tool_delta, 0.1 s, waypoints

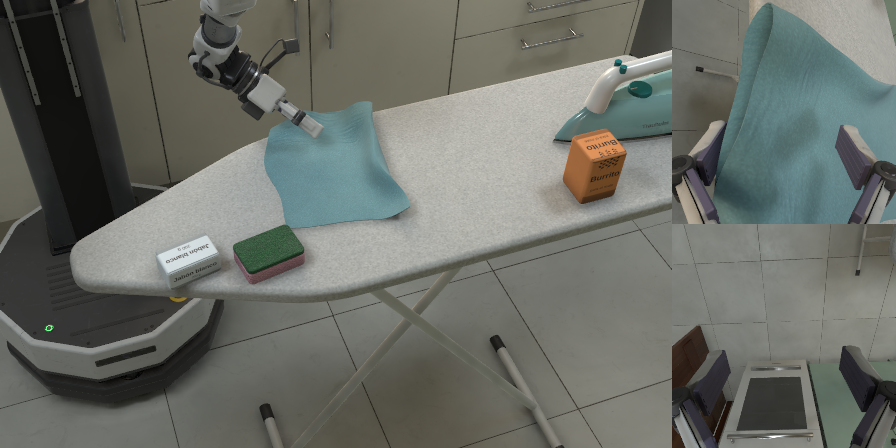R -590 794 732, 0 100 0, 94 0 33, 96. L -41 1033 1208, 78 60 -20, 20 -53 -82, 93. Camera 1917, 0 73 69, 100 0 0

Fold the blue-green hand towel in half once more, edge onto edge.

R500500500500500500500 L513515484500500500487
